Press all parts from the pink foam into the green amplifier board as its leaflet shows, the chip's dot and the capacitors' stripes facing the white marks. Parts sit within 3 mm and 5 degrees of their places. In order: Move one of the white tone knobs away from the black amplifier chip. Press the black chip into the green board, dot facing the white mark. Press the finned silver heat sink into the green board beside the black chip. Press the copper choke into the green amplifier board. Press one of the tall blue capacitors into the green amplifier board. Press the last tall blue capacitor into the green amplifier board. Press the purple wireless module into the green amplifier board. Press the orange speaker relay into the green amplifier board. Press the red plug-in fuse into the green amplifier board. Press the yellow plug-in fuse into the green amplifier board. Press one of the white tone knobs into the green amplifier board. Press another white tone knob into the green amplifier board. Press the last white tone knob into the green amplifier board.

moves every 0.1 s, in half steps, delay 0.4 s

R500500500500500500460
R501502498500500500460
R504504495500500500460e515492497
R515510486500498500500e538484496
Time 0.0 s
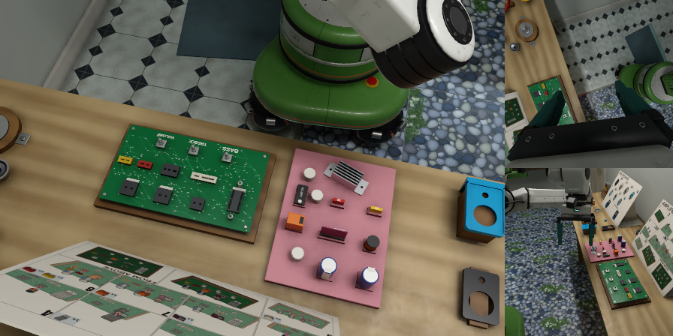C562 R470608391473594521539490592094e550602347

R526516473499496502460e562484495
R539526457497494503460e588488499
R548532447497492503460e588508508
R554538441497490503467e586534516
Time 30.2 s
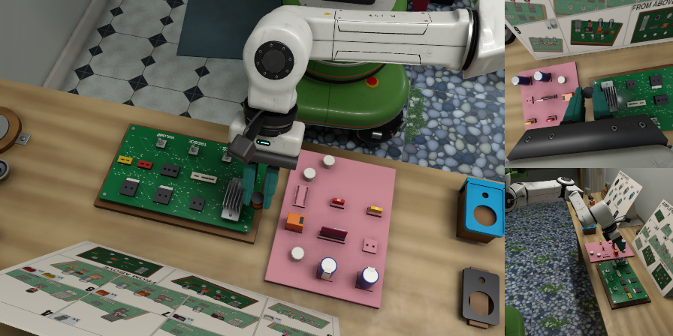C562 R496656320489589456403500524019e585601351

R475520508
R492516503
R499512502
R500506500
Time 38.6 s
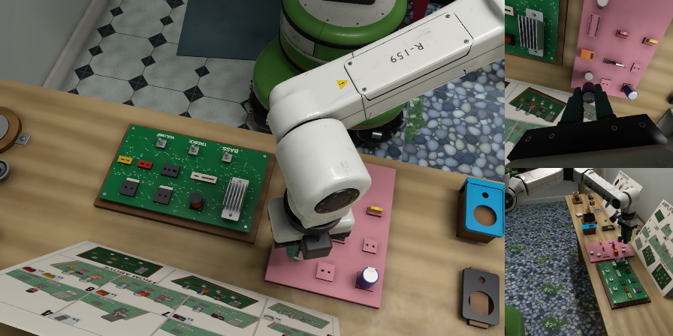C562 R513656304500600500595500531024e580572349

R422500536500412500500
R422502536500410500500
R422504536500410500500
R422506536499412502500
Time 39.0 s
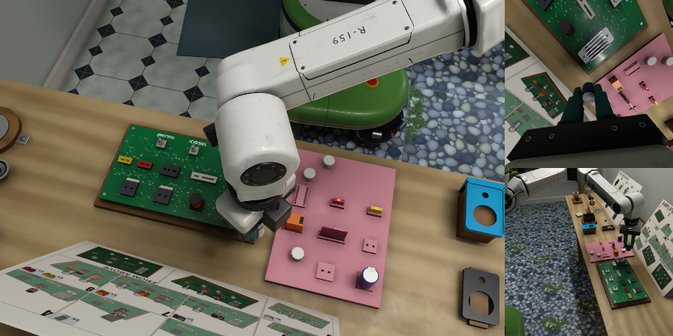C562 R497656311500600501557500582024e568571347

R423508534499412502500
R423510534500410500500
R422510536500410500500
R422510536500412500500
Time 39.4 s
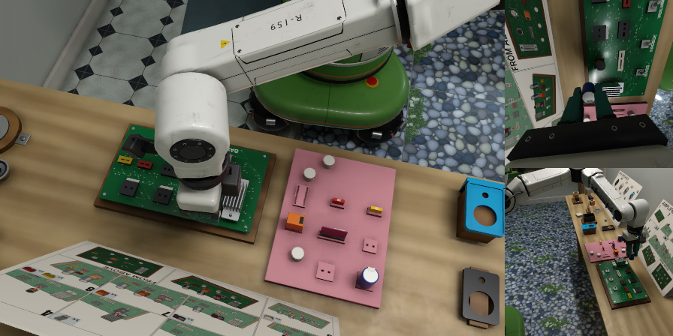C562 R480657318500600500497500600024e554570347

R423512534500412500500
R427512532500418500500
R438512529499430502500
R457510519499450502500
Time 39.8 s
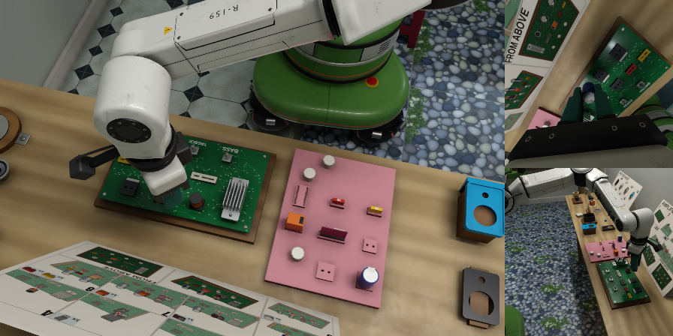C562 R464659325500600500437500578024e539571348

R475508510500470500500
R489504504500486500500
hold
R500500500
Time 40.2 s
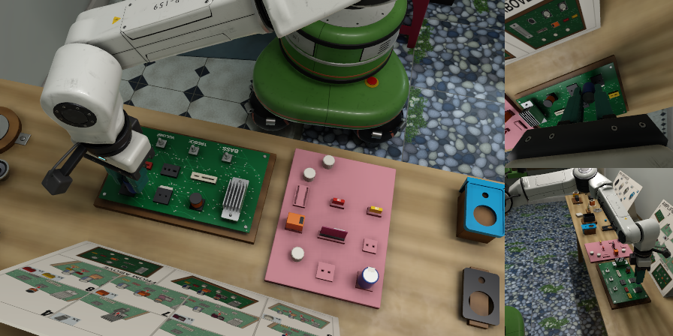C562 R450662331500600500406500534024e527573351

hold
hold
hold
hold
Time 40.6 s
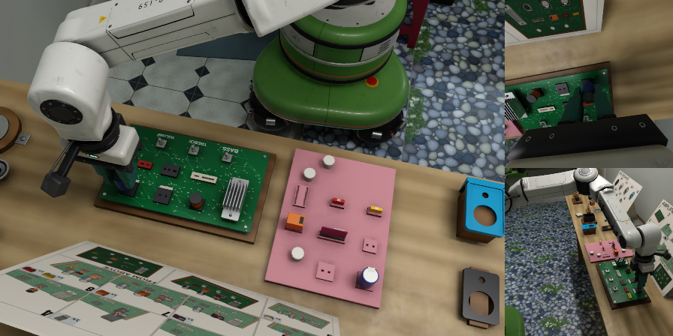C562 R447663332500600500403500525024e525573352

R502504501
R503508503
R503510503
R502510501
R500510500
R500510500
R499510502
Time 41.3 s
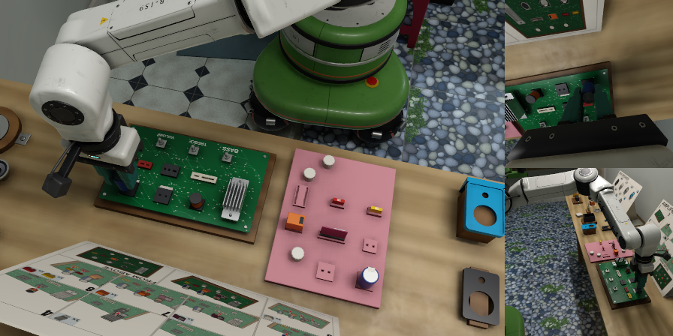C562 R448664332500600500403500525024e526574352

R499510502
R500508500
R500508500
R500508500
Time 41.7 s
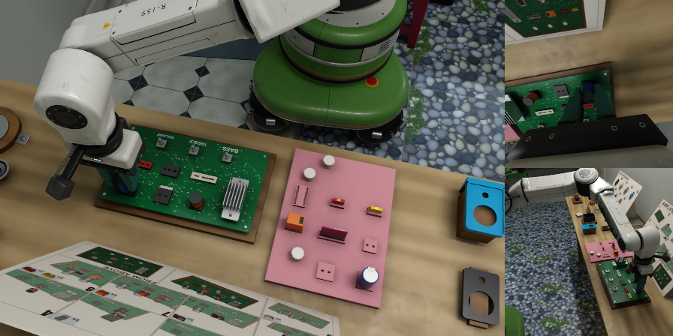C562 R448666332500600500403500525024e525575352

hold
hold
R502504501
R500500500500500500515
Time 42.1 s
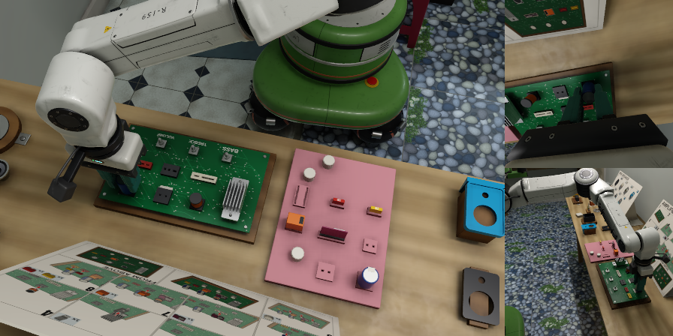C562 R448667332500600500403500525024e525576352

R500500500500500500509
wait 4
R502496501
R502484501
R500470500
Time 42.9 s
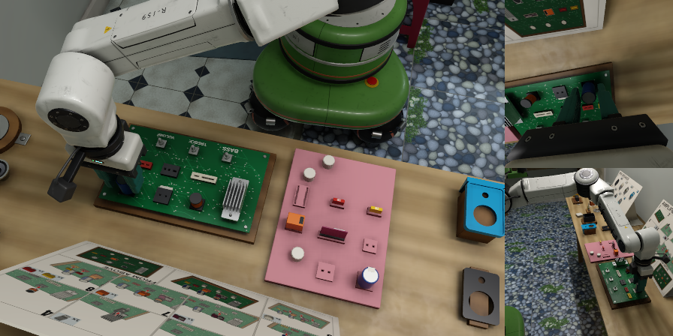C562 R448667332500600500403500525033e525576352

R504452498
R508444497
R507458498e521494494
Re523534488
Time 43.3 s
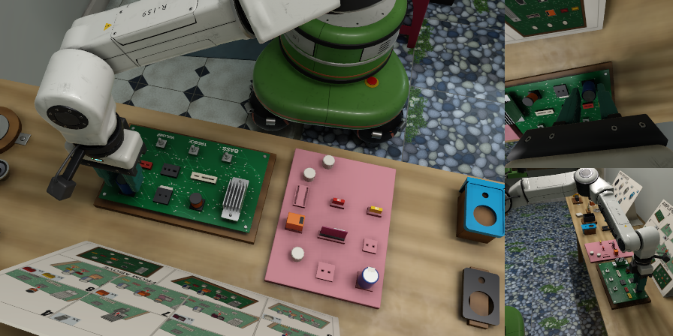C562 R448664332500600500403500525033e526574352

Re520560486
Re518566489
Re515568492
R500500500
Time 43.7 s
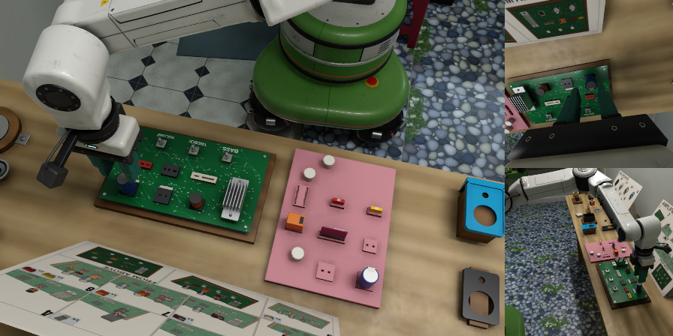C562 R449656332500600500403500525033e530573350

hold
R514492493497500500506
R540480484493500502500
R566476472490498502500
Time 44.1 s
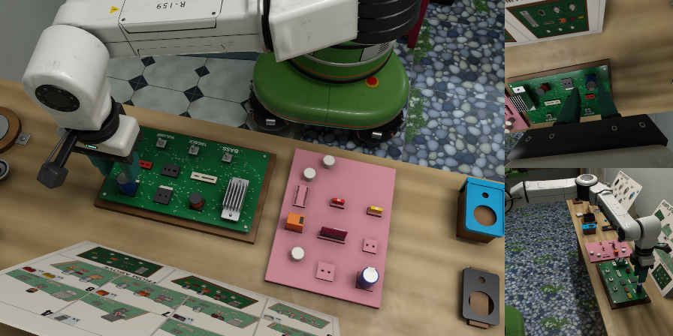C562 R449657332500600500403500525033e533585349

R585486465489498504500
R598496460486500504500
R605500458486500504500
R605500458486500504500
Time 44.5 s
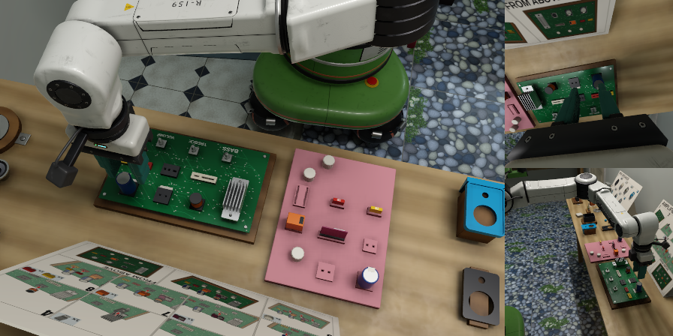C562 R457653329499600495403500524039e541582347

R603500457485500503500
R603502457485500503500
R602504458486500504500
R605508458486500504500
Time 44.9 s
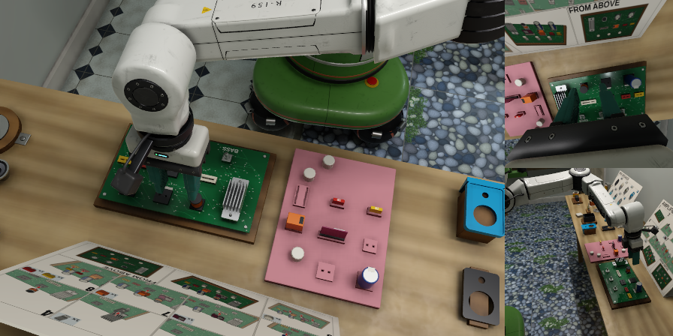C562 R478653320496599486403500524039e563579346

R603510457485500503500
R603514457485500503500
R602516458485500505500
R605516458485500505500
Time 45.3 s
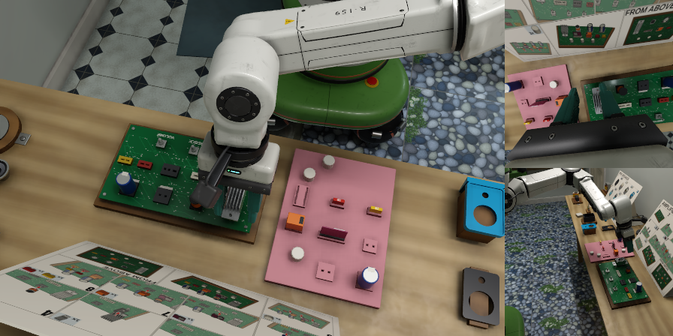C562 R499654311493597475403500524039e584579350

R603518457485500503500e591634560
R599518459485500503500e586630563
R506500500498498499500
hold
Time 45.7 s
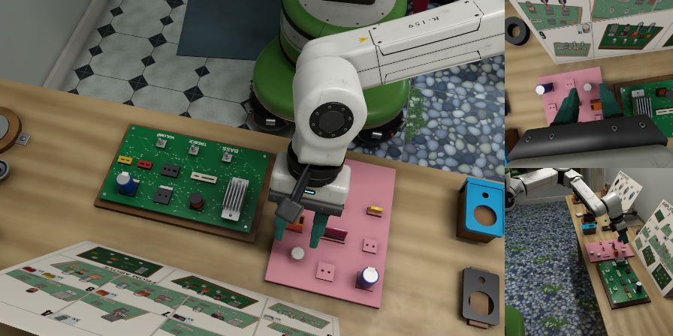C562 R521657303490593464403500525039e603582357

hold
hold
hold
hold
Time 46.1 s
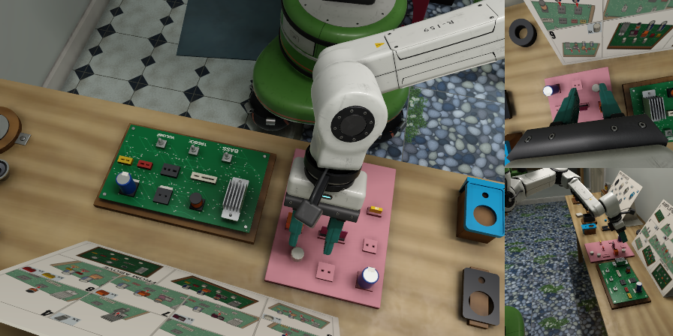C562 R520657303490593464403500526039e603582357

hold
R504500498
Re500494500
R504500498e498490499
Re498490499
Re497494500
Re496492499
Re494488498
Re496488499
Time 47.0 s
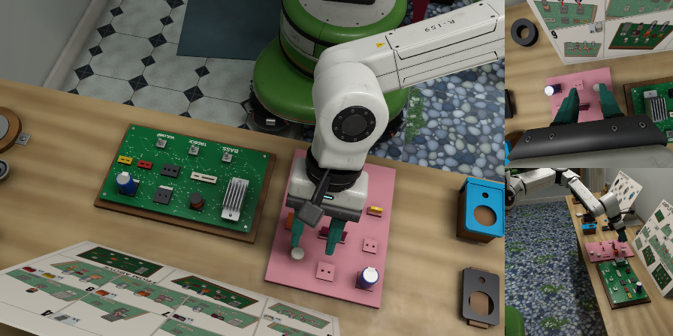C562 R521657302490593464403500525039e603580357

Re497488500
R500500500500500500500e496486502
Re494488500
R500500500e494488500
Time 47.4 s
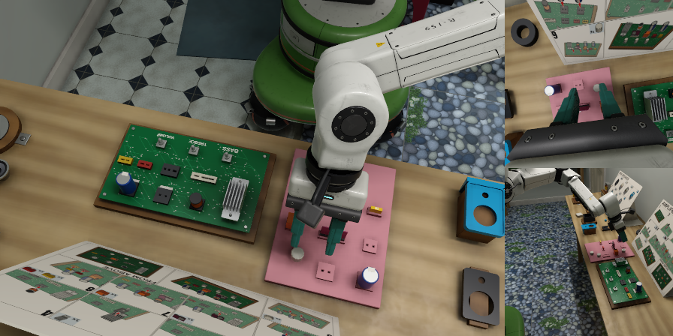C562 R521658302491593464403500525039e602578357

Re496490502
Re496490502
Re496490502
Re496490502
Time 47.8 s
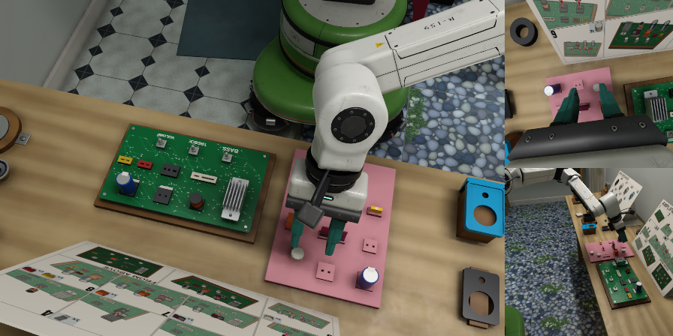C562 R521658302491593464403500525039e601576357

Re495490503
Re493486502
R500498500e493486502
Re495488503
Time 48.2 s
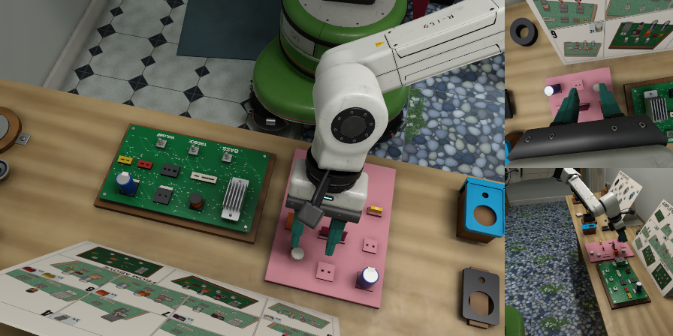C562 R521658302491593464403500525039e600573357

Re495490503
Re495490503
R500498500
hold
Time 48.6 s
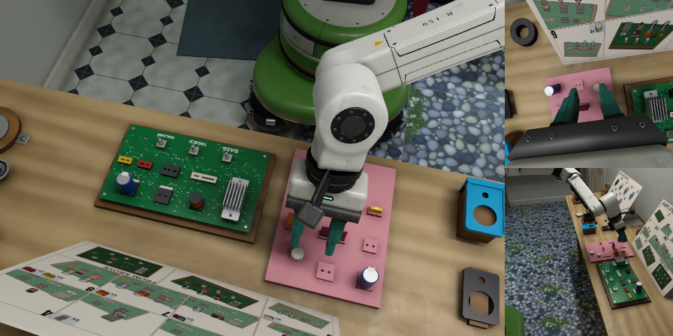C562 R521658302491593464403500525039e598571358

hold
hold
hold
hold
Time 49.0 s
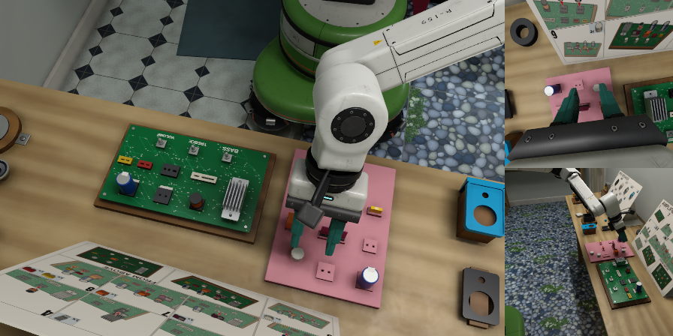C562 R521658302491593464403500525039e597570358

R507500498
R518502494499500502500
R541506483494500500500
R562510474490500502500
R578510467489500504500
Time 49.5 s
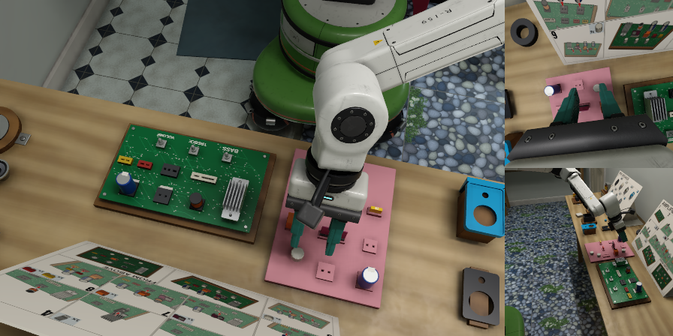C562 R521657302490593464403500525039e598569358

R581512467489500504500e549504535
R565512474490500502500
R540510484
R518508494497500500500
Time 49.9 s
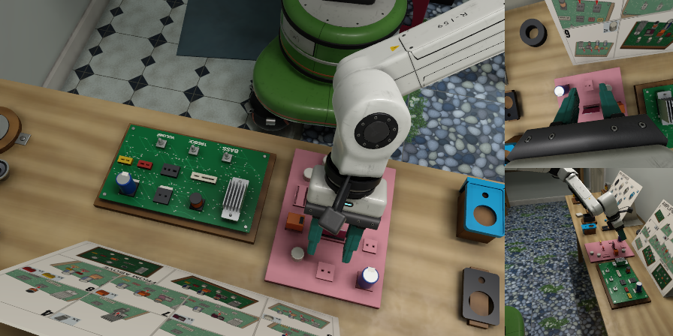C562 R531659298489591459403500525039e606571363

hold
R501502498
hold
hold
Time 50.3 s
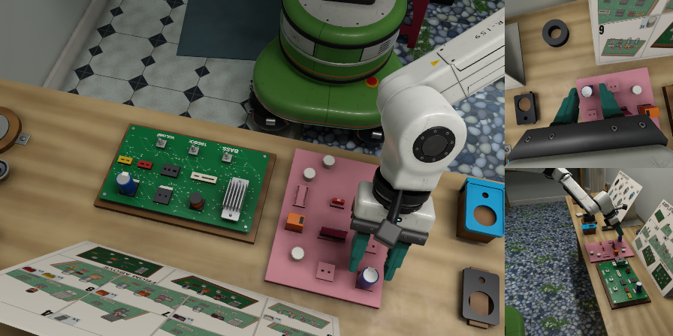C562 R542662294488588455403500525039e610572367

R499498502
hold
hold
hold
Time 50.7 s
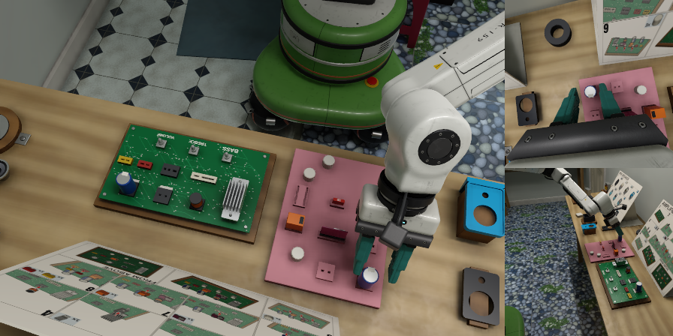C562 R543662293488588454403500525039e610573367

hold
hold
R502498501
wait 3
R498508499
R498516499
R497524500
R499526502
R500526500
R500522500
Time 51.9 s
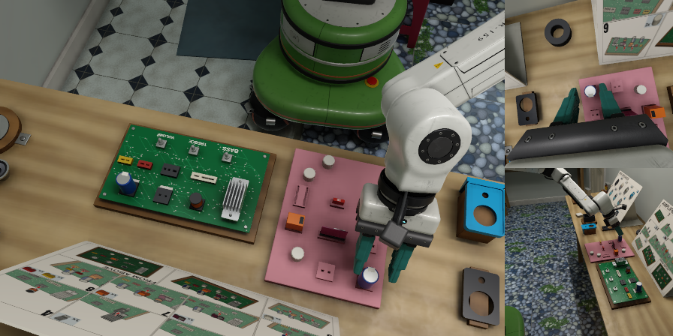C562 R543663293488588454403500525039e610574367

R500516500
R500510500
R500506500
hold
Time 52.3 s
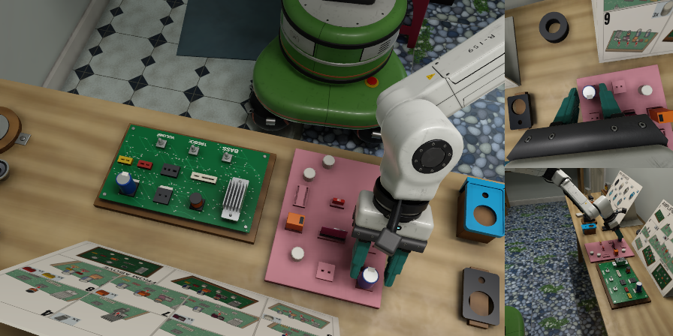C562 R543668293488588454403500525039e608578368

hold
R500498500499500502461
hold
R502500501500500500500
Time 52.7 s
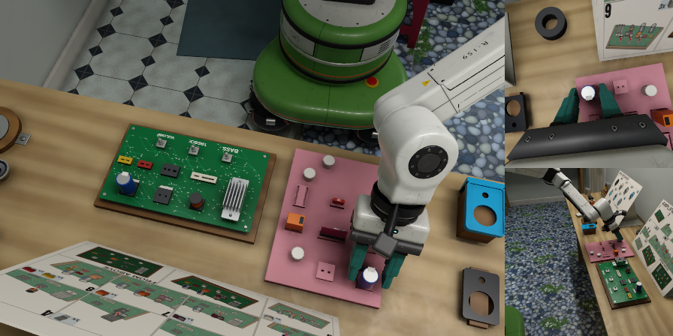C562 R543671293488588454403500525039e608579368

hold
hold
R500498500
hold
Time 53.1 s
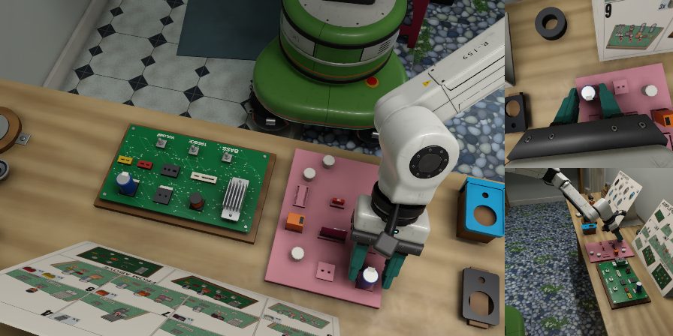C562 R543670293488588454403500525039e608580369

hold
hold
R500492500
R499484502e502484494
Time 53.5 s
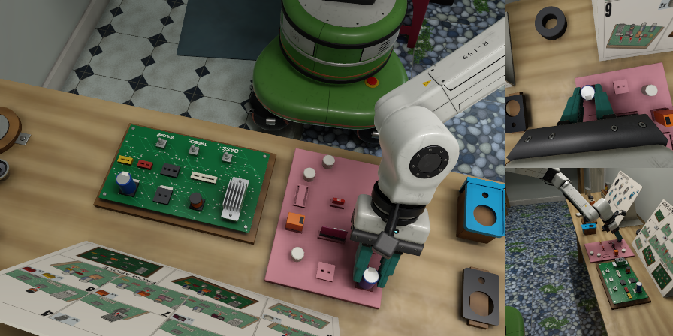C562 R543671293488588454403500525023e608579369

R495470503
R486460507
R467452514
R445448524
R423450534e476482476
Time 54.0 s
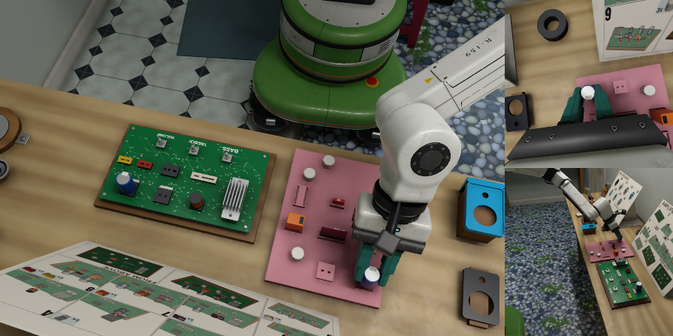C562 R542667294488588454403500525023e609577368

R411454539e464488472
R401466544e454498471
R401478544e443510472
R400490546e436518474
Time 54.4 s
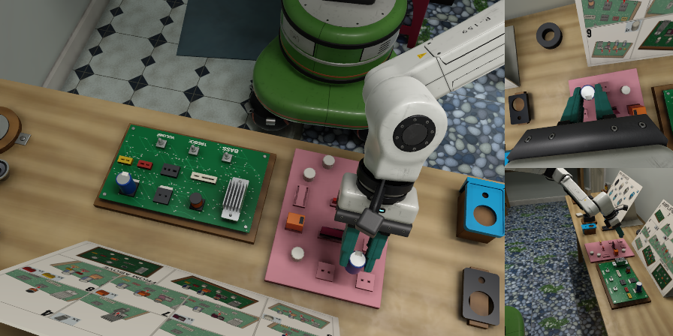C562 R532657298488588454403500525023e607573365

R401498544e430520474
R400500543
R401504544
R400512546
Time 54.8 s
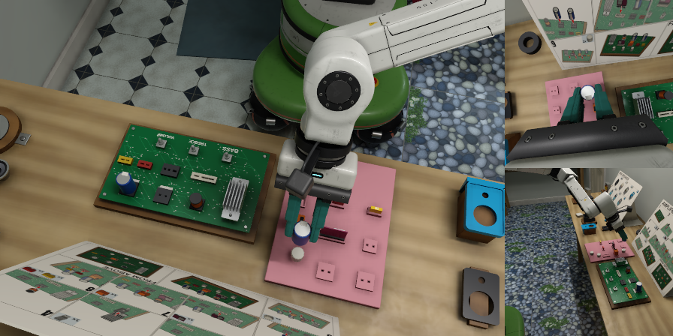C562 R512652307488588454403500525023e596574359

R401516544e411526490
R401522544e406524493
R403524543e408526500
R409526541e414526505
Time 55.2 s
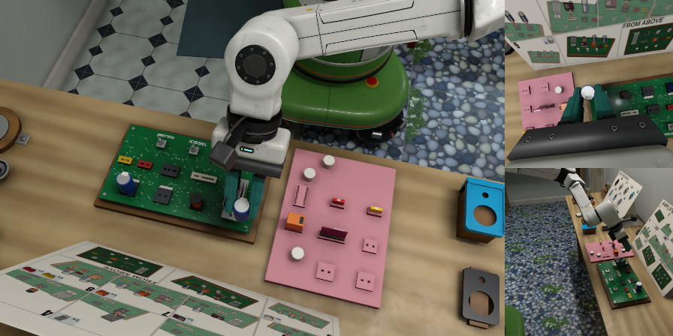C562 R491653316488588454403500525023e579580355

R423524537
R447522525
R467520514
R485514505
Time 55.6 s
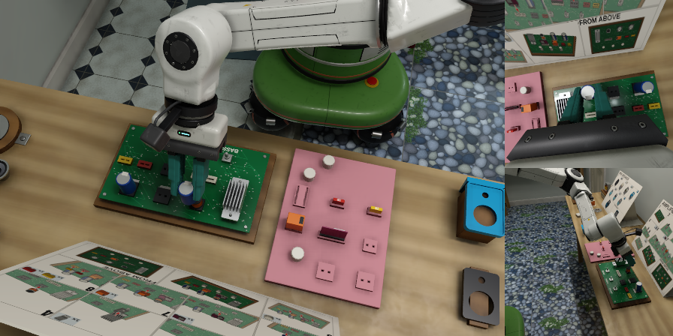C562 R471658325488588454403500525023e560585354

R495508503
hold
hold
hold
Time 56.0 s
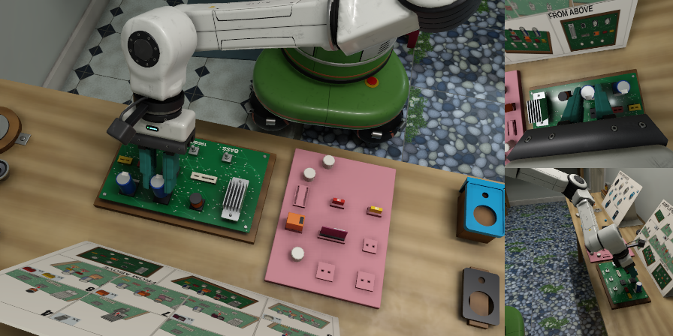C562 R462663329488588454403500525023e551588356

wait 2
R500504500
R500508500
R502510501
R502510501
R500510500
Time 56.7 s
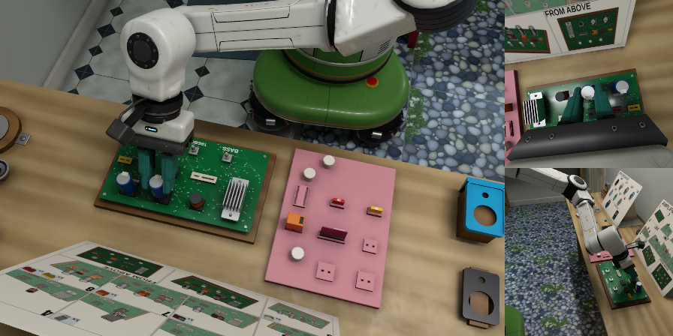C562 R462663329488588454403500525023e551588356

R500508500
R500508500
R500508500
R500508500
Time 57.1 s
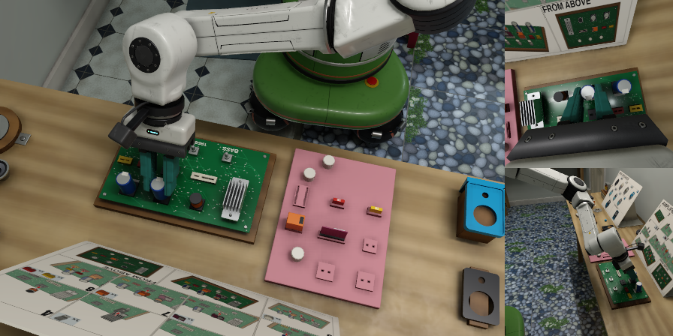C562 R462666329488588454403500525023e551590357

R500508500
hold
hold
R500504500
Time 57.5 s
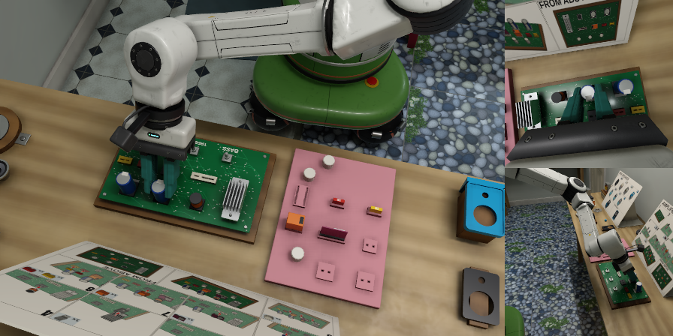C562 R462667329488588454403500525023e551590358

R500500500500500500514
R500500500500500500509
hold
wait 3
R500496500
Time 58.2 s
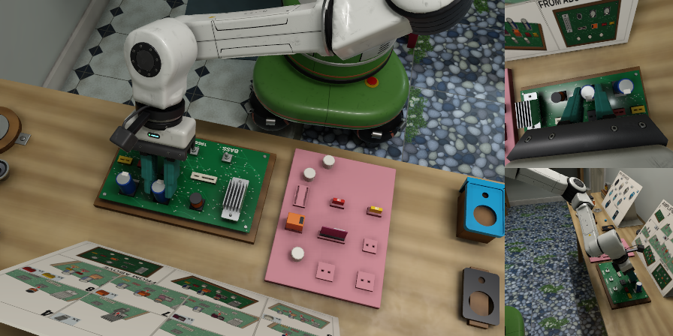C562 R462667329488588454403500525028e551591358

R500486500
R500474500
R503458500
R506448500500500500519e510472485
R517454496e519472484
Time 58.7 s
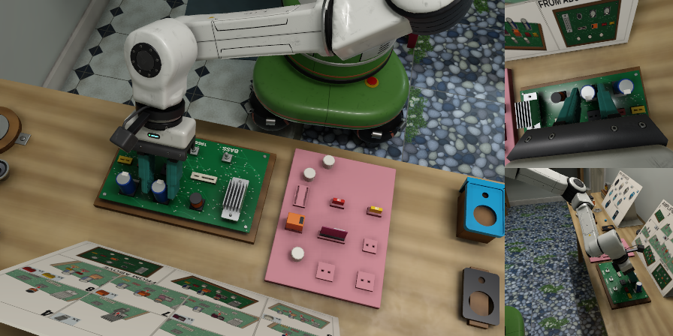C562 R462667329488588454403500525033e551590357

R533466492
R558482484
R581494480
R596504474503498500500
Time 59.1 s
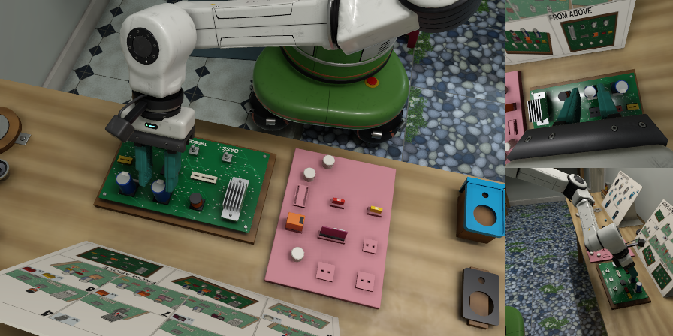C562 R463658329488588454403500525033e554585355

R603506472e594486507
R606508472501500498500
R606508472
R604510474503500500500
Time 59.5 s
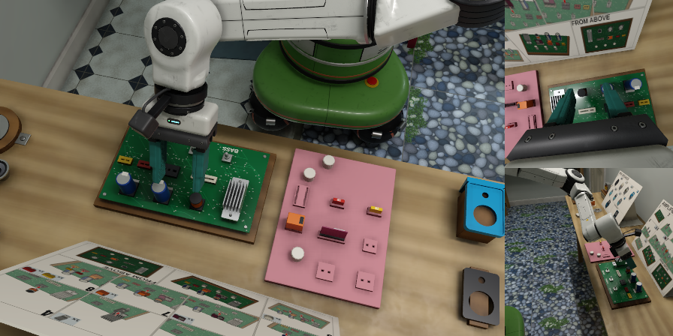C562 R477655325488588454403500525052e569584355

R604512474e586480526
R604514474e579478528
R604512474501500498500e575478530
R597514476e566482531
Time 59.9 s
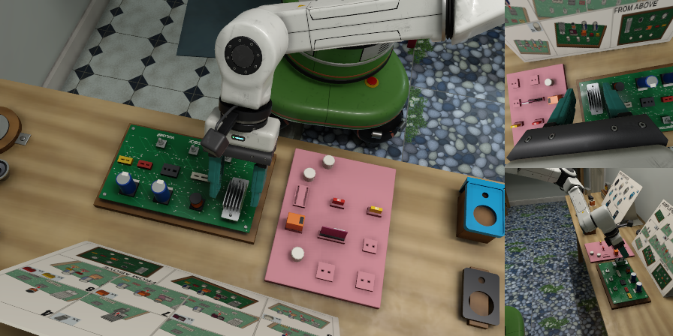C562 R499657319488589455403500525052e589581359

R585512478
R558510484
R533508492
R514504496
